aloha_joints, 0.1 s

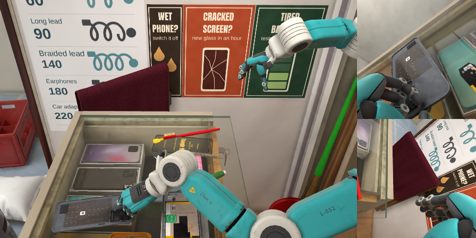R joints 114 14 -89 85 -106 85 -109, 409 15 1103, 0 0 -100, 100 0 0, 63, tips 10 -8 81, 14 69 82, 3 70 83, -8 70 80, -19 69 68. L joints 38 48 -5 77 19 -77 59, 415 410 955, 26 -7 -96, -45 -89 -5, 3, tips 11 -21 72, 13 -38 73, 4 -29 44, -7 -27 39, -14 -27 35. Torso joints 384. Camera 14 676 1519, 58 -58 -58, -71 -71 0
[0.658, 0.833, -0.081, 1.351, 0.339, -1.346, 1.038, 0.04, 0.011, -0.021, 0.072, 0.013, -0.038, 0.073, 0.004, -0.029, 0.044, -0.007, -0.027, 0.039, -0.014, -0.027, 0.035, 1.991, 0.245, -1.558, 1.481, -1.855, 1.486, -1.896, 1.00, 0.010, -0.008, 0.081, 0.014, 0.069, 0.082, 0.003, 0.070, 0.083, -0.008, 0.070, 0.080, -0.019, 0.069, 0.068, 0.384]

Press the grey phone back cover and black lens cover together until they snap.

[0.658, 0.834, -0.081, 1.351, 0.339, -1.346, 1.038, 0.08, 0.011, -0.020, 0.072, 0.012, -0.042, 0.073, 0.004, -0.029, 0.048, -0.007, -0.026, 0.042, -0.014, -0.026, 0.038, 1.991, 0.245, -1.558, 1.482, -1.855, 1.486, -1.896, 1.00, 0.010, -0.008, 0.081, 0.014, 0.069, 0.082, 0.003, 0.070, 0.083, -0.008, 0.070, 0.080, -0.019, 0.069, 0.068, 0.384]
